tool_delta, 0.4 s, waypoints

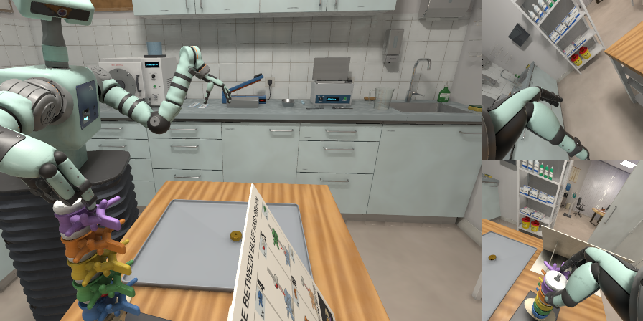R -205 162 285, 10 91 39, 95 3 -30, 30, tips 12 10 105, 13 68 106, 5 37 62. L -101 196 1156, 0 100 0, -98 0 -19, 81, tips 13 10 103, 18 -89 104, 3 -90 105. Base. Camera 1305, 0 37 93, 100 1 0

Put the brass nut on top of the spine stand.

R522499468500497496501t500500500i500500500m500500499 L500500500 B500500500
